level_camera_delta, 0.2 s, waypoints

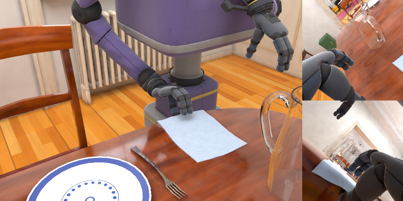R 79 446 728, 33 63 -70, 27 -78 -57, 49, tips 17 8 106, 26 72 107, 7 72 107. L 283 275 707, 0 100 0, -54 0 84, 83, tips 17 11 104, 26 -92 107, 7 -92 107. Camera 452, -1 48 88, 100 2 0

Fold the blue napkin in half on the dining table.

R499482501500500501499t500501500i500500499m500500499 L499500500500500500500
